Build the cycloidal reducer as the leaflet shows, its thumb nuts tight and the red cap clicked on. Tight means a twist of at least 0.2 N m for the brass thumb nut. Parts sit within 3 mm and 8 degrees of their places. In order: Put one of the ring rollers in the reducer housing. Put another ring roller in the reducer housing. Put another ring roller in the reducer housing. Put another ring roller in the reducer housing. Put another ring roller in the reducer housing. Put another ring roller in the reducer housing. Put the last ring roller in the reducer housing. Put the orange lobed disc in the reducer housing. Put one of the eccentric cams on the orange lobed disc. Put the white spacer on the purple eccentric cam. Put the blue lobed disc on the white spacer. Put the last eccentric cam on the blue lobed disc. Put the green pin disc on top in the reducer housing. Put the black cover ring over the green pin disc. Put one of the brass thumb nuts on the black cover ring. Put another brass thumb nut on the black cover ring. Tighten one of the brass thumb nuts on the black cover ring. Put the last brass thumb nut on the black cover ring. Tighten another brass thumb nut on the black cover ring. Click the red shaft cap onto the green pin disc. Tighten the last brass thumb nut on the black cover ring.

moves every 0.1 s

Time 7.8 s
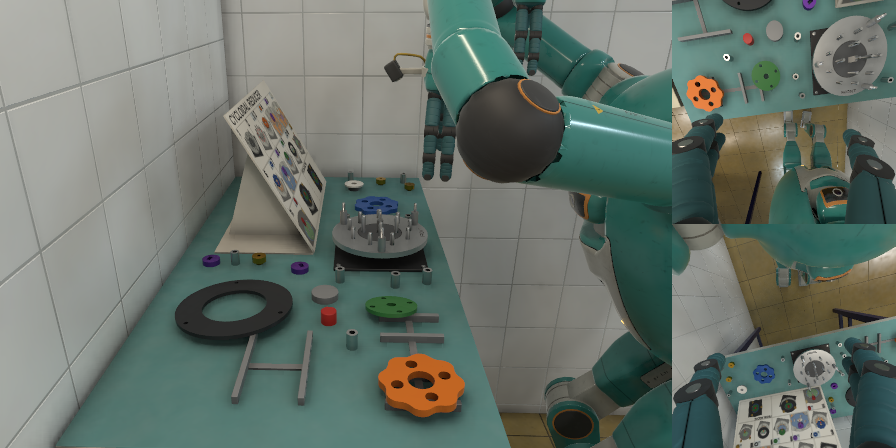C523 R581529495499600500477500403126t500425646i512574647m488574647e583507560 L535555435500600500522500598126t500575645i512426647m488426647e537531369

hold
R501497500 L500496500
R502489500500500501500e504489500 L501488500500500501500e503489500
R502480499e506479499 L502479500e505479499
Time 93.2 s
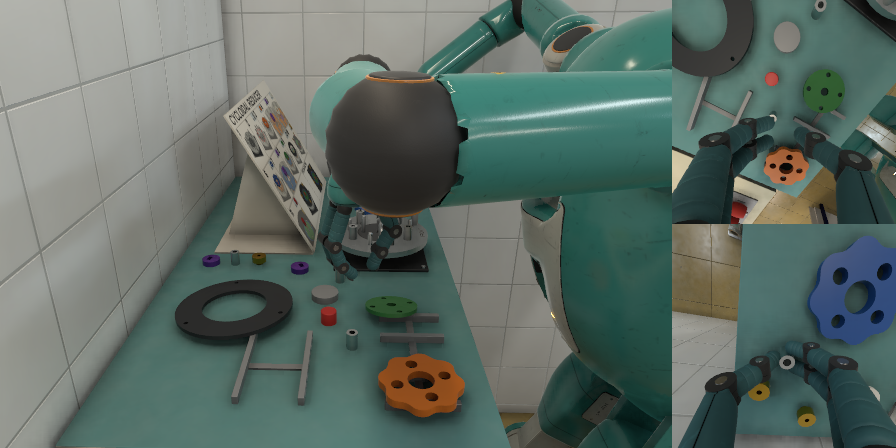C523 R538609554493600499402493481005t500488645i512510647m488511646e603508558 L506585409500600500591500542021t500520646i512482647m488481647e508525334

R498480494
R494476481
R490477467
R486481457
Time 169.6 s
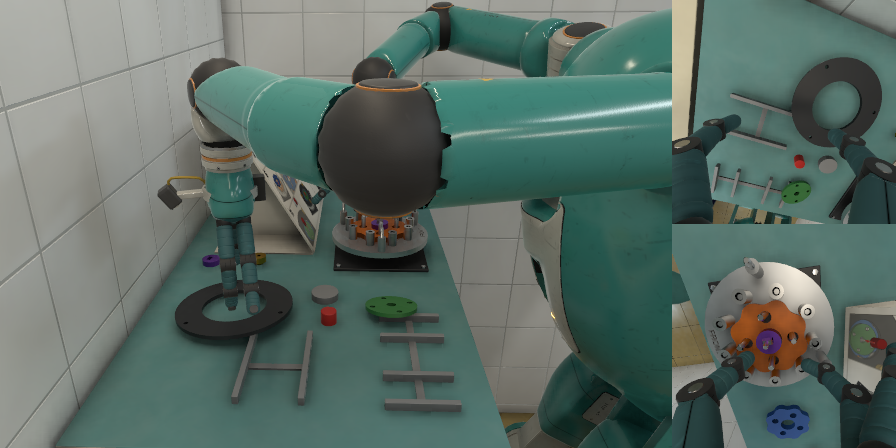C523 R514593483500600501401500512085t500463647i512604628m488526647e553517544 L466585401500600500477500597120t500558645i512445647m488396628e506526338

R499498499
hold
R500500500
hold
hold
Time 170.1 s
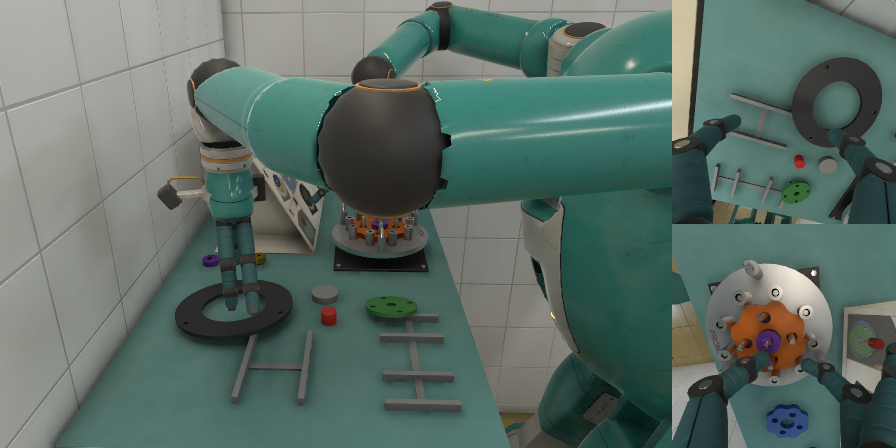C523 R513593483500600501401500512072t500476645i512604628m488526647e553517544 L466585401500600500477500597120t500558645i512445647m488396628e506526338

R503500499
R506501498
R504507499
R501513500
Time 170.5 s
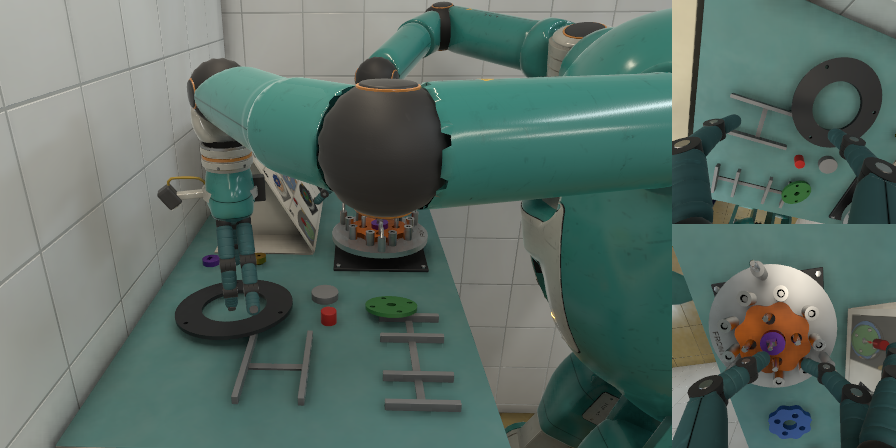C523 R515594482500600501401500512072t500476645i512604628m488526647e553517544 L466585401500600500477500597120t500558645i512445647m488396628e506526338

R500511500
R500505500
hold
R499503500
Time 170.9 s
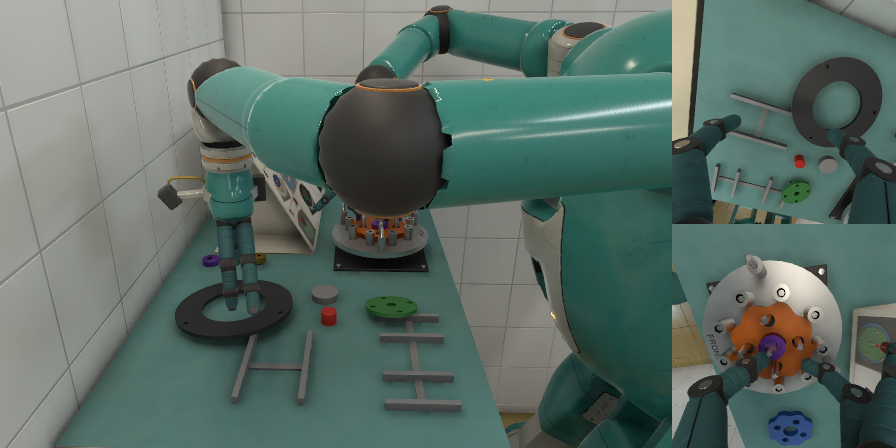C523 R515597482500600501401500512072t500476644i512604628m488526647e553519544 L466585401500600500477500597120t500558645i512445647m488396628e506526338

R499504500
R500504500
R500505500
hold
R500505500
R500506500
hold
R499505500
R499501500
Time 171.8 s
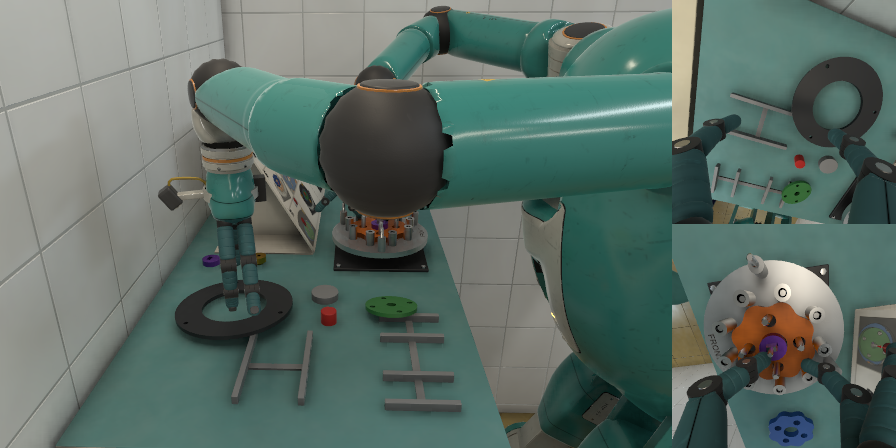C523 R515597482501600500401501512071t500477643i512604628m488526647e552519544 L466585401500600500477500597120t500558645i512445647m488396628e506527338

R499497500
R499492501
R500489500
R501492500
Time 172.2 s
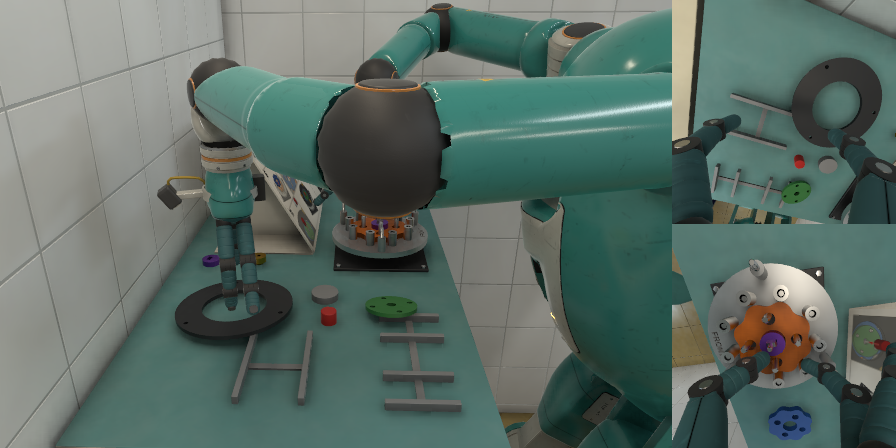C523 R515593482500600501401500512072t500476645i512604628m488526647e553518544 L466585401500600500477500597120t500558645i512445647m488396628e506526338

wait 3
R500500500
hold
hold
R500494499500505500500
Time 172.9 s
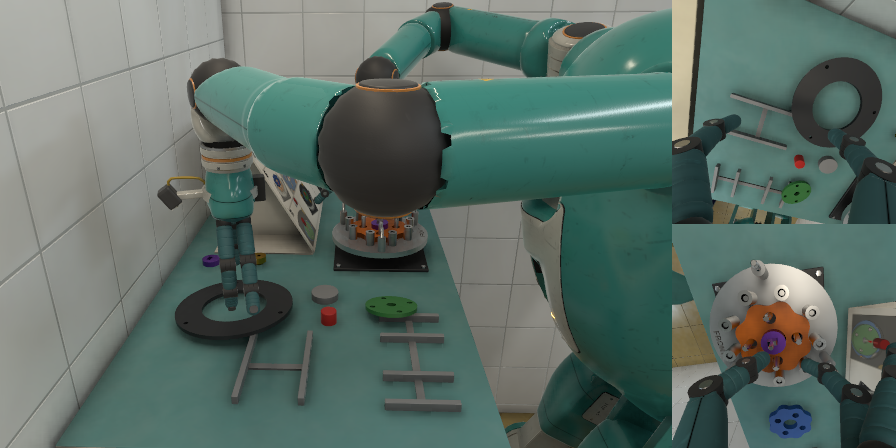C523 R515593482500600501401500513072t500476645i512604628m488526647e553517544 L466585401500600500477500597120t500558645i512445647m488396628e506526338

R500489499500510500500
R501492497501516501500
R503498495501521501500
R503500495501523501500e497497498
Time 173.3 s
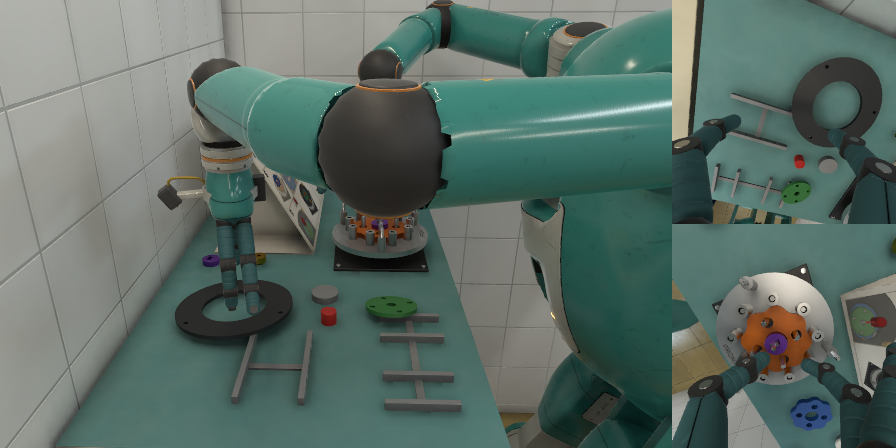C523 R516590481499600502408498539072t500476645i512604628m488526647e553516544 L466585401500600500477500597120t500558645i512445647m488396628e506526338

R502500496500523501500e497496497
R502500496500523501500
R502501496501523501500
R502505496501518501500
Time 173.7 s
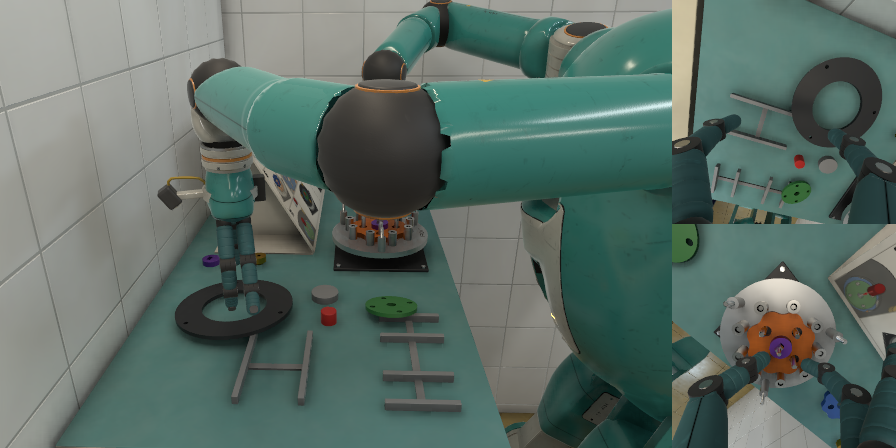C523 R517590479498600503427496568072t500476645i512604628m488526647e551515543 L466585401500600500477500597120t500558645i512445647m488396628e506527338

R502511497500512500500
R501515499500506500500
R500515500
R500513500
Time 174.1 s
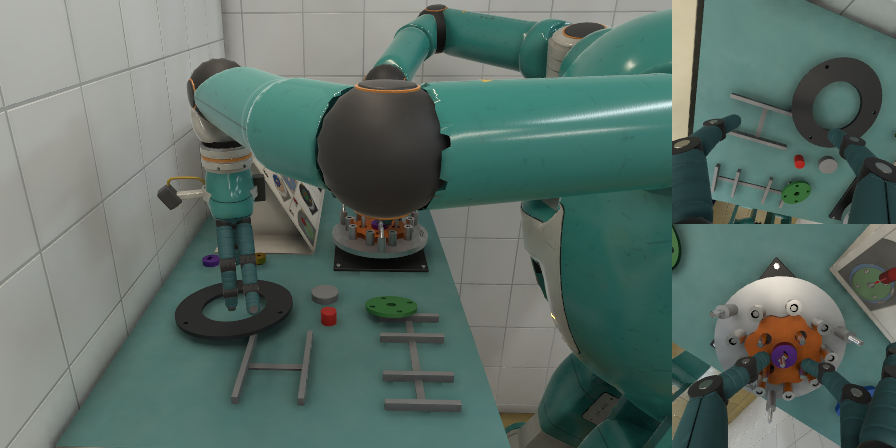C523 R517596479498600504432496573072t500476645i512604628m488526647e550518542 L466585401500600500477500597120t500558645i512445647m488396628e506527338

R500510500
R500506500
hold
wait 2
R500502501
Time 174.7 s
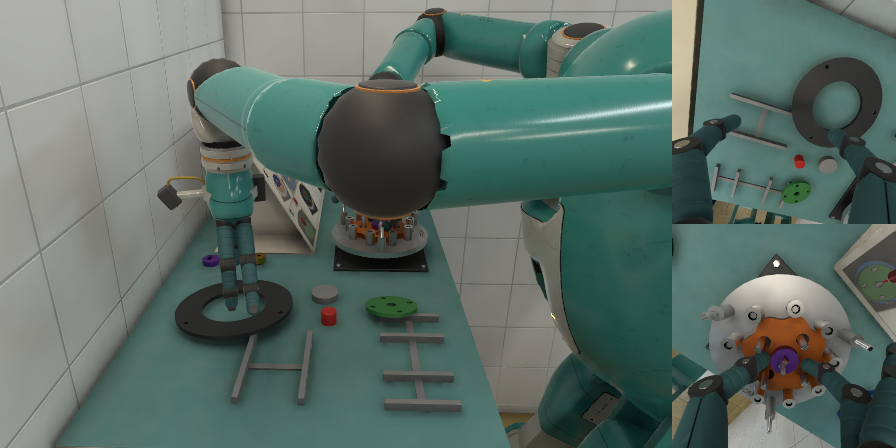C523 R517599479498600504432496573072t500476645i512604628m488526647e549520542 L466585401500600500477500597120t500558645i512445647m488396628e506527338

R500503501
R500504501
R500505501
R500506501
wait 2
R500506501m500499500
R501505501
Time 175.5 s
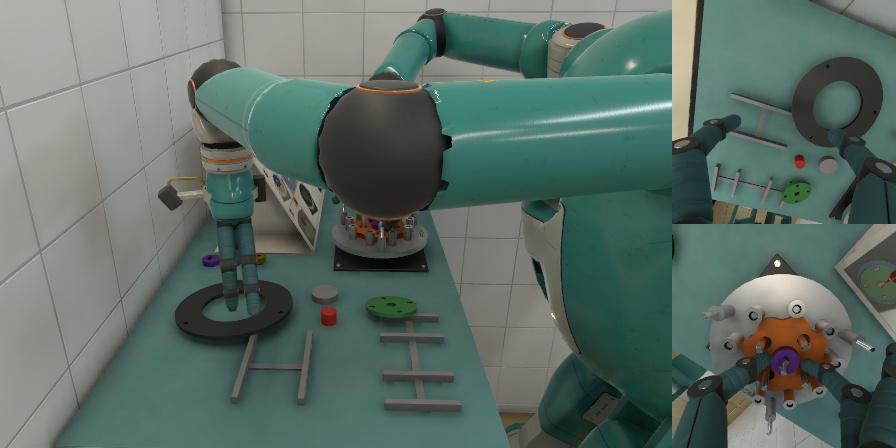C523 R517599478498600503432497573071t500477644i512604628m488527647e549520542 L466585401500600500477500597120t500558645i512445647m488396628e506527338

Rm500498499
R501505501
hold
hold
Rm500501501
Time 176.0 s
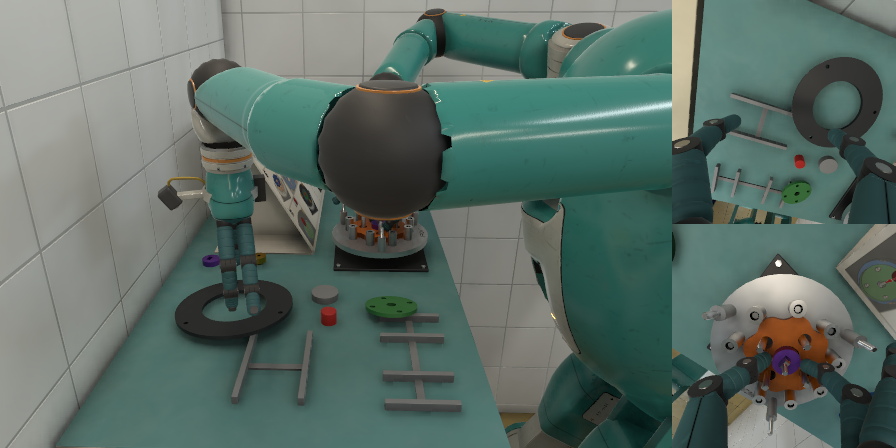C523 R517599478498600503432497573070t500478643i512604628m488525646e549520542 L466585401500600500477500597120t500558645i512445647m488396628e506527338

hold
R501505501
Rm500501501
Rm500502501
R502504502
Rm500503501
R502504501
Rm500504501
R502504501
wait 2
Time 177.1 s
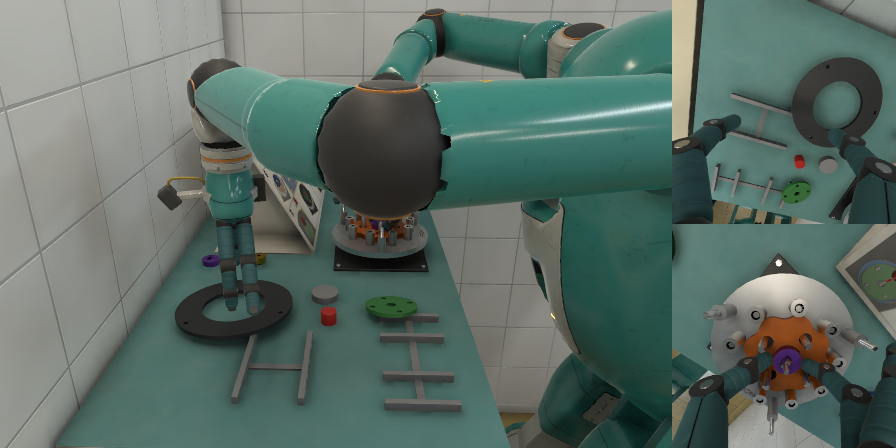C523 R518599478498600503432496573069t500479643i512604628m488527647e549520542 L466585401500600500477500597120t500558645i512445647m488396628e506527338

R500497502
R498490502
R497483501m500498500
R499480500m500497499 L500500500
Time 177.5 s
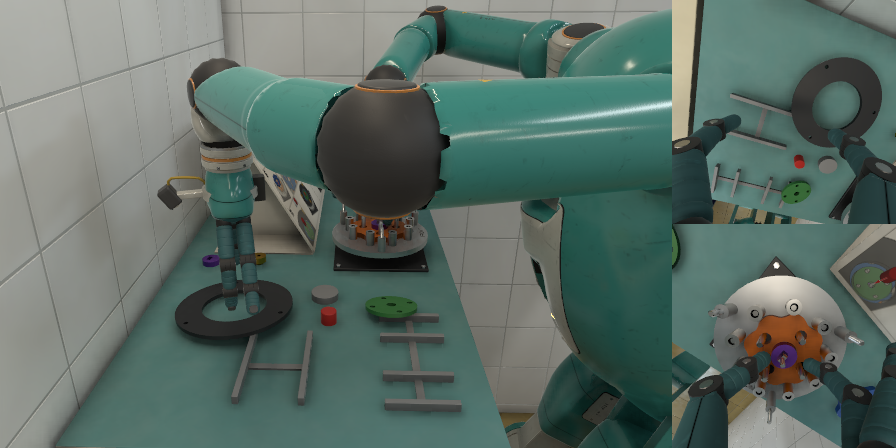C523 R517595479498600503432496573073t500476645i512604628m488529647e550518542 L466585401500600500477500597120t500558645i512445647m488396628e506527338

R500484500
R500491500
hold
R499499500
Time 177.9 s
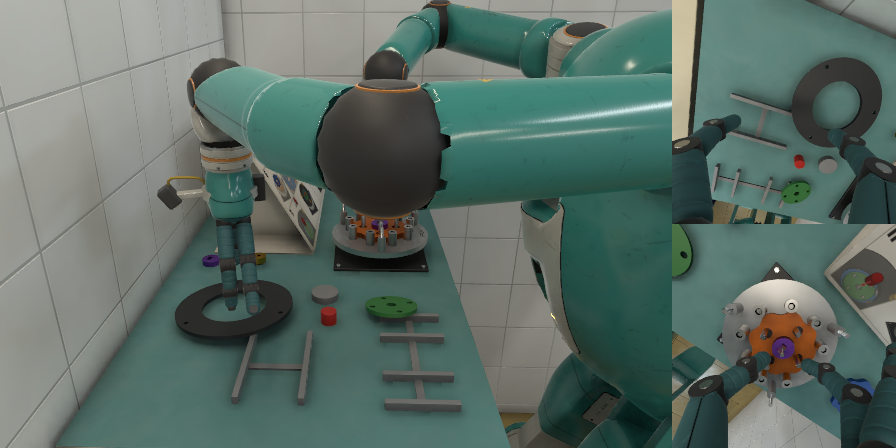C523 R517590479498600504432496573072t500476645i512604628m488526647e551516542 L466585401500600500477500597120t500558645i512445647m488396628e506527338

R500500500
hold
hold
hold
R493500500500492499500t500498501i500462518m500499500e497497497
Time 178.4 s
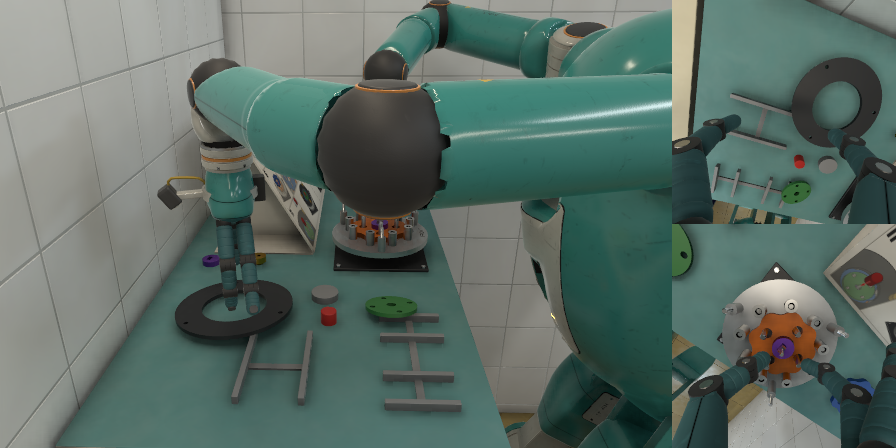C523 R517590479498600504432496573072t500476645i512604628m488526647e551516542 L466585401500600500477500597120t500558645i512445647m488396628e506527338

R485500499499484499500i500458518
R481500499499479499500
R479500499500477499500i500480504
R478500499500477499500t500499500i500485501
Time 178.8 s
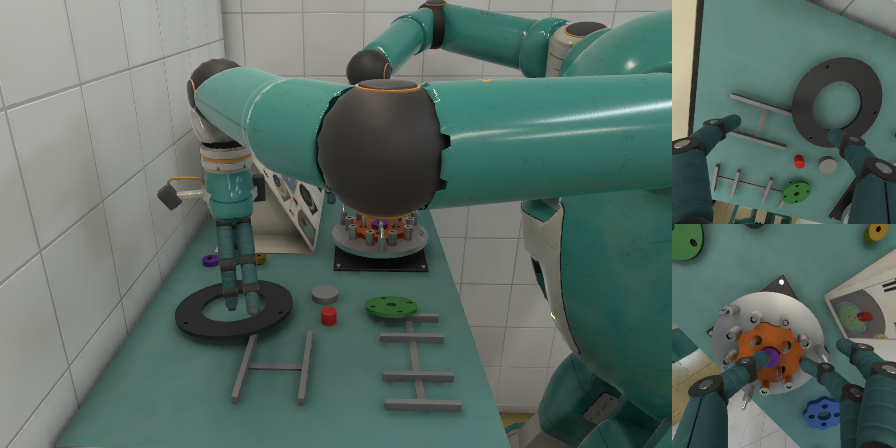C523 R509590478499600502414498550053t500474646i512563646m488525646e548516540 L466585401500600500477500597120t500558645i512445647m488396628e506527338

R479500498499476499500i500487501
R479501498499476499500i500488500
R479502498499477500500i500488500
R482507498499480500500i500488500
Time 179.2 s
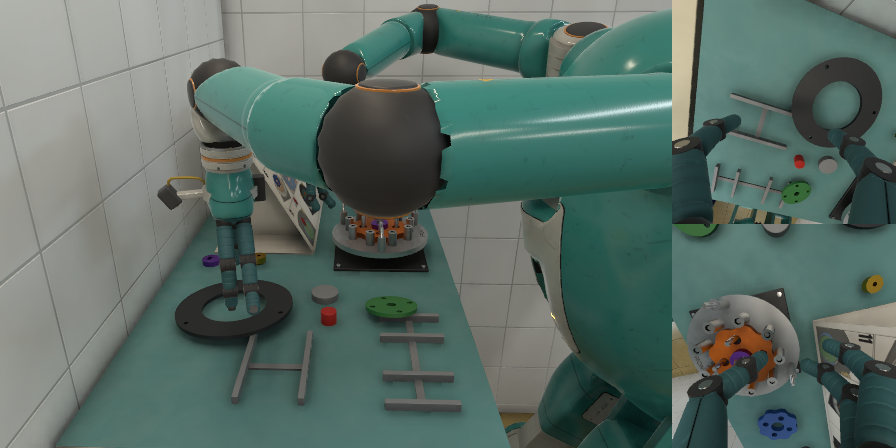C523 R500590477500600501401500517046t500474646i512548647m488525646e544518536 L466585401500600500477500597120t500558645i512445647m488396628e506527338

R486511498500484500500i500488500
R492513499500491500500i500488500e494504494
R497511499i500488500
R500506500i500488500
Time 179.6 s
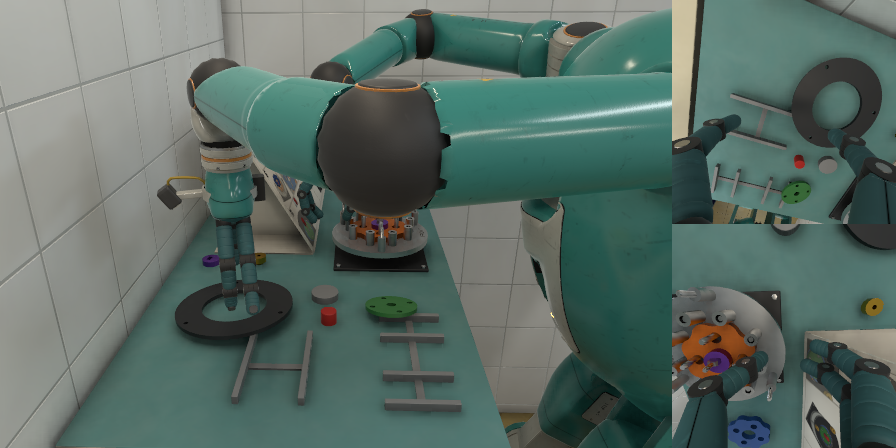C523 R496595477500600500400500502039t500474646i512534647m488525646e541520534 L466585401500600500477500597120t500558645i512445647m488396628e506526338

R500503500t500503499i500500499m500497499
Rt500508498i500498499m500493499
Rt500501500i500499500m500499500
Rt500503500i500494500m500498500
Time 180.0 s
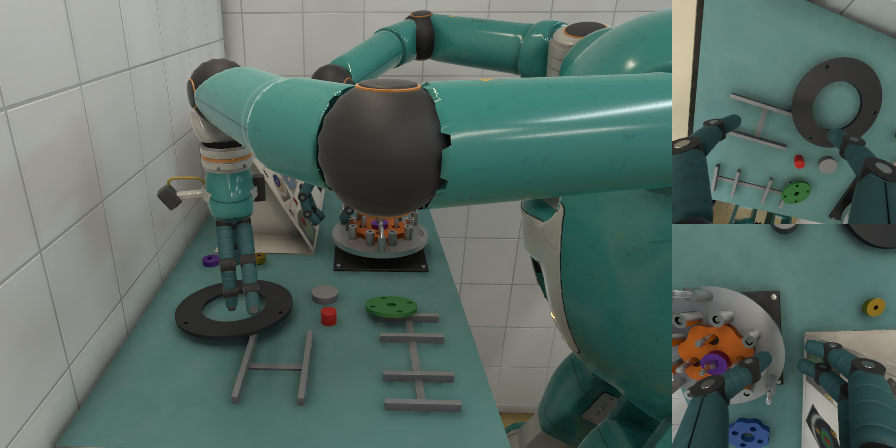C523 R496596477500600500400500502030t500479644i512530646m488521646e541521534 L466585401500600500477500597120t500558645i512445647m488396628e506527338

Rt500495501m500504501
R501501500
R502503500
R502506500
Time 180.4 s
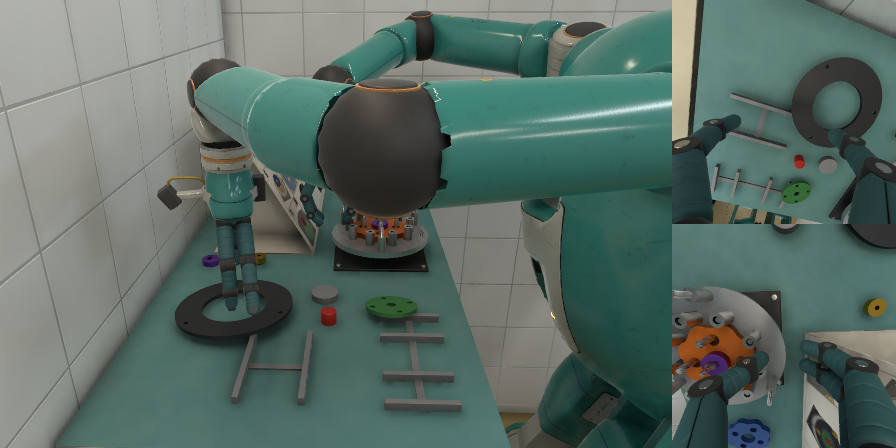C523 R496596477500600500400500502033t500474645i512525646m488525647e541521534 L466585401500600500477500597120t500558645i512445647m488396628e506527338

R502509500
R502511500
R501510501
R501507501
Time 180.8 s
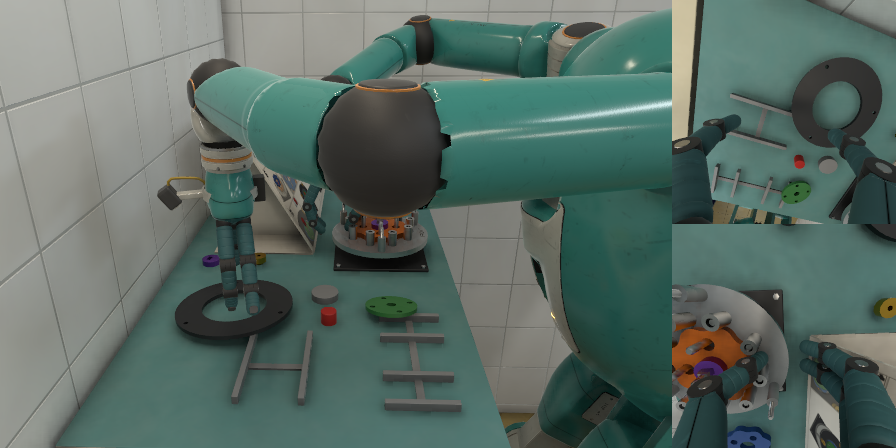C523 R497600477500600500400500502034t500474645i512525646m488525647e541523534 L466585401500600500477500597120t500558645i512445647m488396628e506527338

R502505500
R503503500
R503502500
hold
